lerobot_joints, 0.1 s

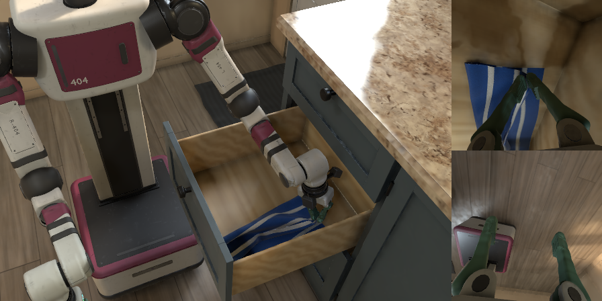R joints 26 -2 72 0 -97 8, 466 -212 535, 0 0 -100, 0 -100 0, 100. L joints 9 26 70 17 -70 117, 398 466 481, 16 17 -97, 84 49 23, 2. Torso joints 553. Camera 913 -46 1506, -61 27 -74, 39 92 1
{"right_j1.pos": 26.3, "right_j2.pos": -1.9, "right_j3.pos": 71.8, "right_j4.pos": -0.1, "right_j5.pos": -96.9, "right_j6.pos": 8.3, "right_grip.pos": 100, "left_j1.pos": 8.9, "left_j2.pos": 26.2, "left_j3.pos": 69.8, "left_j4.pos": 17.0, "left_j5.pos": -70.2, "left_j6.pos": 116.9, "left_grip.pos": 2, "t1.pos": 552.6}

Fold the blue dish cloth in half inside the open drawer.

{"right_j1.pos": 26.3, "right_j2.pos": -1.9, "right_j3.pos": 71.9, "right_j4.pos": -0.1, "right_j5.pos": -96.9, "right_j6.pos": 8.3, "right_grip.pos": 100, "left_j1.pos": 12.0, "left_j2.pos": 24.8, "left_j3.pos": 62.3, "left_j4.pos": 15.1, "left_j5.pos": -65.3, "left_j6.pos": 116.0, "left_grip.pos": 6, "t1.pos": 552.6}
